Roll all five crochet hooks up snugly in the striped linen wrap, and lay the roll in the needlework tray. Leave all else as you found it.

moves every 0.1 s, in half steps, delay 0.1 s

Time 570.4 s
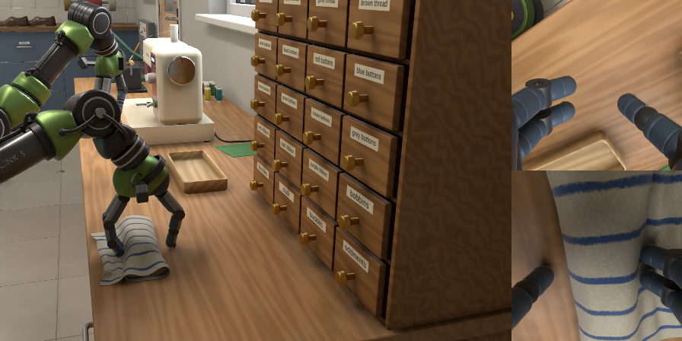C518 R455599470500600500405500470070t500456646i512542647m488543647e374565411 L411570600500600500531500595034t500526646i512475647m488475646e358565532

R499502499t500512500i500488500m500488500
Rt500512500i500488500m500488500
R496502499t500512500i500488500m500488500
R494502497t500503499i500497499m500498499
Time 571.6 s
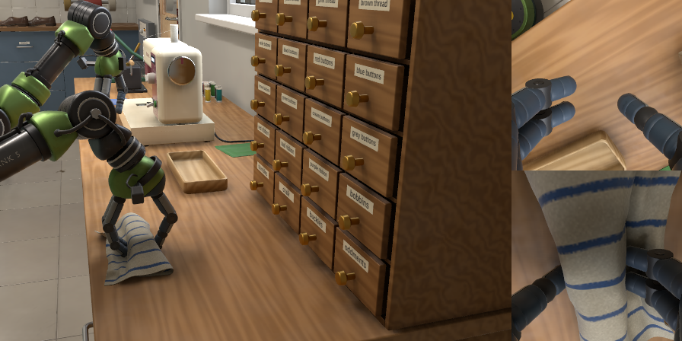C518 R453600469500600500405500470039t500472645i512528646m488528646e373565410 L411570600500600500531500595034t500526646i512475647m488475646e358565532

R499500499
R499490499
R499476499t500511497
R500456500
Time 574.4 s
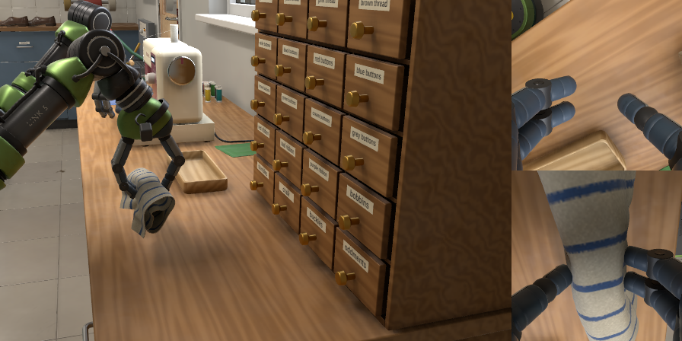C518 R457576486501600501405501470038t500473645i512528646m488527647e389565425 L411570600500600500531500595034t500526646i512475647m488475646e358565532

R521450611503500500500
R521460614
R524468617
R524480620501498499500
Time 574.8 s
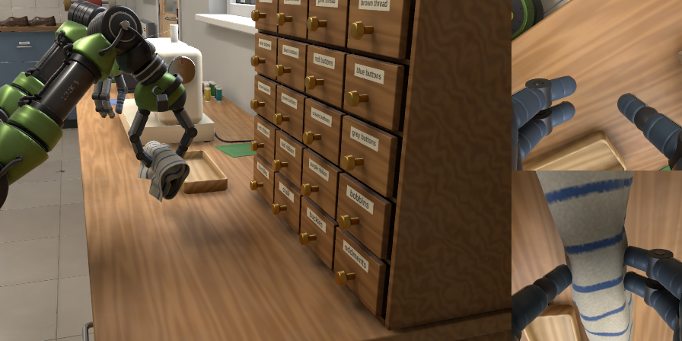C518 R460569505501600501405501470038t500473645i512528646m488527647e400561441 L411570600500600500531500595034t500526646i512475647m488475646e358565532

R524488620
R526498618
R527504620
R527510620
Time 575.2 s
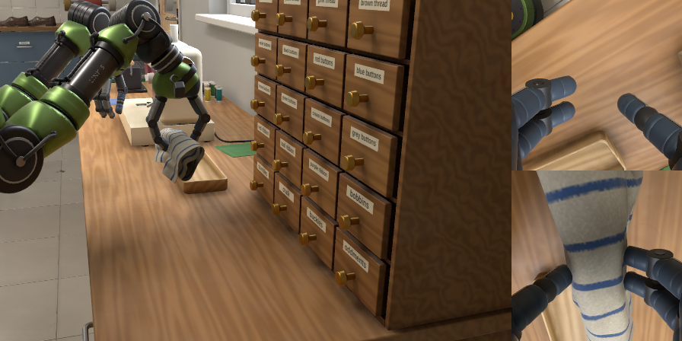C518 R464568522501600501405501470038t500473645i512528646m488527647e405557452 L411570600500600500531500595034t500526646i512475647m488475646e358565532

R524514620
R523520618
R521526617
R520530615501498501500
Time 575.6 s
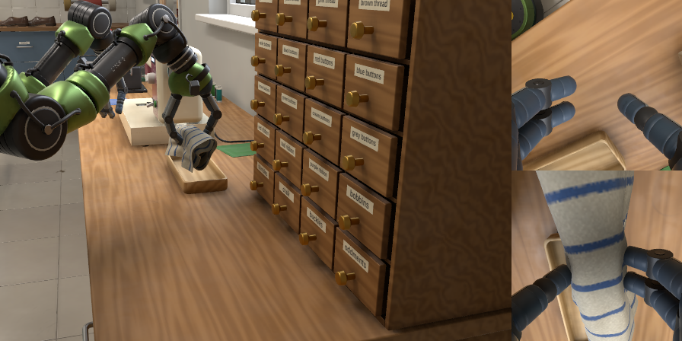C518 R469572545501600501405501470038t500473645i512528646m488527647e412546469 L411570600500600500531500595034t500526646i512475647m488475646e358565532

R520534615
R519536611
R518536606
R515532592501500499500
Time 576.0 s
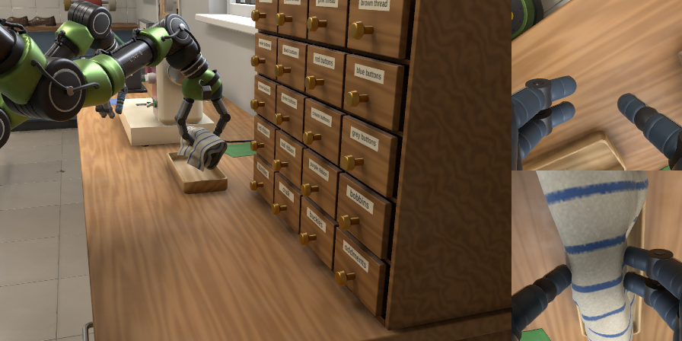C518 R472578565500600500405500469038t500473645i512528646m488527647e416532483 L411570600500600500531500595034t500526646i512475647m488475646e358565532

R512528575
R504534545
R496540518
R484546499
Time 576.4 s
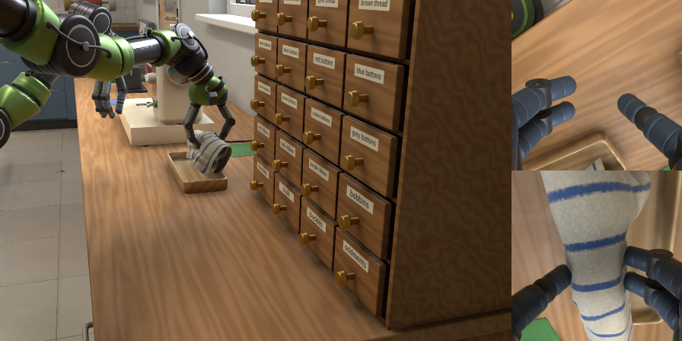C518 R474583574500600500405500469038t500473645i512528646m488527647e419520491 L411570600500600500531500595034t500526646i512475647m488475646e358565532

R474542489
R467534485
R464526485
R469524487
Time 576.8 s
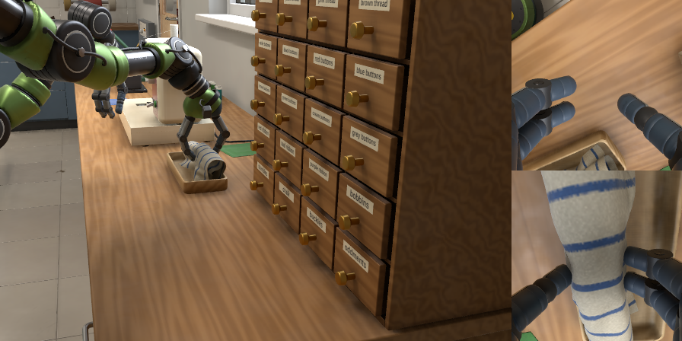C518 R470590573500600500405501469038t500473645i512528646m488527647e417522490 L411570600500600500531500595034t500526646i512475647m488475646e358565532

R476524491
R483524492
R487522493
R490520493
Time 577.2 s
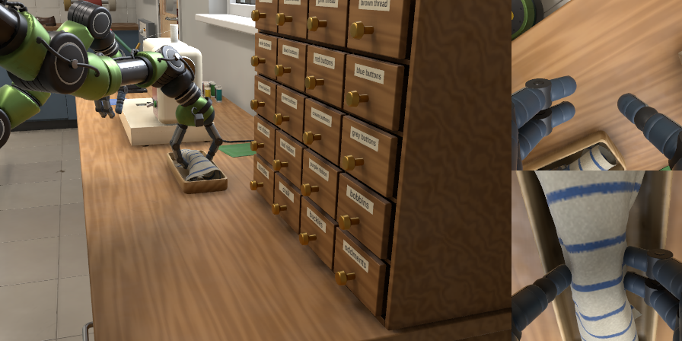C518 R466595572500600501405501469038t500473645i512528646m488527647e414527488 L411570600500600500531500595034t500526646i512475647m488475646e358565532

R493514496
R496506496
hold
hold
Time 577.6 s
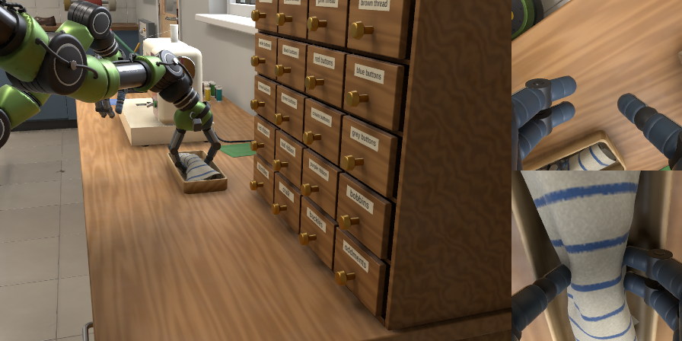C518 R465597572500600501405501469038t500473645i512528646m488527646e414527488 L411570600500600500531500595034t500526646i512475647m488475646e358565532

hold
R497502497500500500500
hold
hold
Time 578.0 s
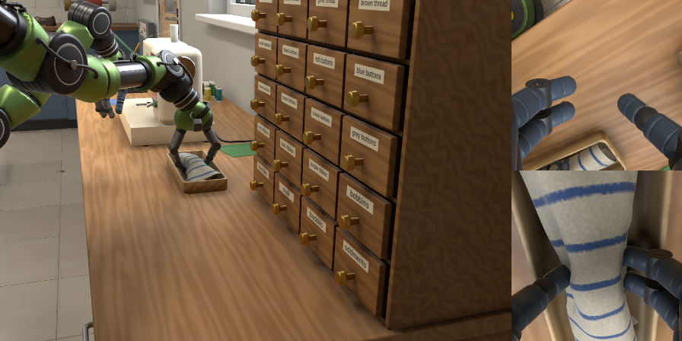C518 R465597572500600500405500469038t500473645i512528646m488527646e414527488 L411570600500600500531500595034t500526646i512475647m488475646e358565532

hold
hold
hold
hold
R497498497t500505499i500496499m500497499
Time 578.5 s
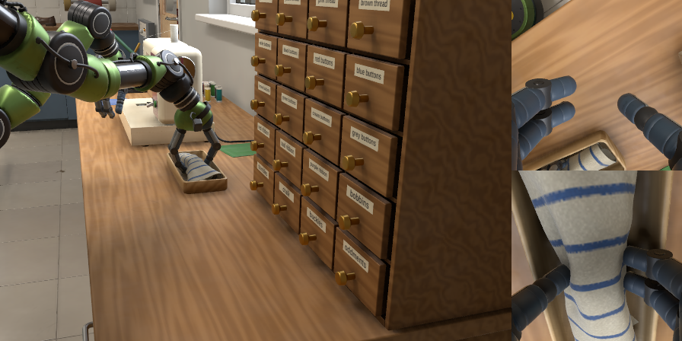C518 R465597572500600500405500469038t500473645i512528646m488527646e414527488 L411570600500600500531500595034t500526646i512475647m488475646e358565532

R496494496t500494500i500505500m500506500
R496490496t500487501i500511500m500512500
R498484496t500487500i500512500m500512500
R498480496t500489500i500512500m500512500
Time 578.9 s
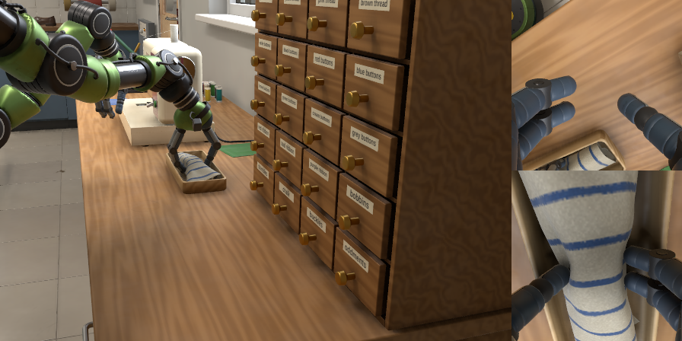C518 R465596572500600500405500469048t500467645i512532646m488532646e413528487 L411570600500600500531500595034t500526646i512475647m488475646e358565532

R500482497t500489500i500511500m500511500
R500480497t500490500i500510500m500510500
R500478497t500491501
R500474497t500492501
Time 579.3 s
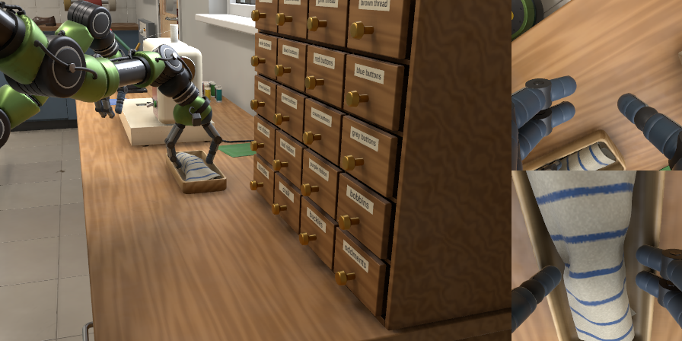C518 R465593572500600500405500469066t500460645i512542646m488542646e413528487 L411570600500600500531500595034t500526646i512475647m488475646e358565532

R500464497t500498500
R496454496t500508499i500495500m500495500
R484438493t500503500i500496501m500496501
R471426489t500502500i500496500m500496500
